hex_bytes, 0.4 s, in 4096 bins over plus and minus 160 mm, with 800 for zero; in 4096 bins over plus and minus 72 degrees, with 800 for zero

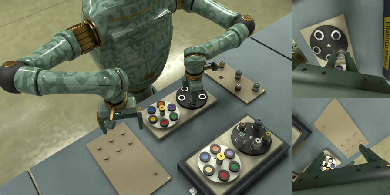R -138 722 524, 0 100 0, -99 0 -11, 108. L 123 838 745, 2 100 0, 9 0 -100, 27. Camera 1764, -6 74 67, 100 8 0

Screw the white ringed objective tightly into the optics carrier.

80080080080080080004E80180380D8027FD80A9DC
